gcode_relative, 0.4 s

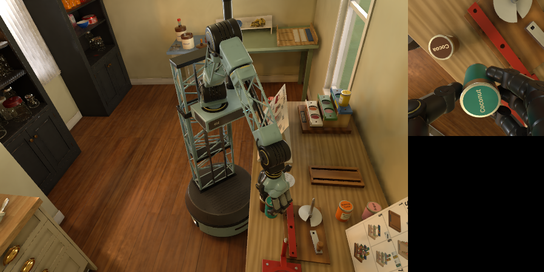R 729 -128 181, 1 0 -100, 99 12 1, 47, tips 0 -31 175, 30 23 177, 0 40 178, -30 22 177. Base. Camera 1201 -567 1084, -71 29 -64, 47 87 -12

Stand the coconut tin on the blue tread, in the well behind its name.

G91 G1 X-47.3 Y102.8 Z25.9 A0.4 B-1.0 C23.6 S33.0
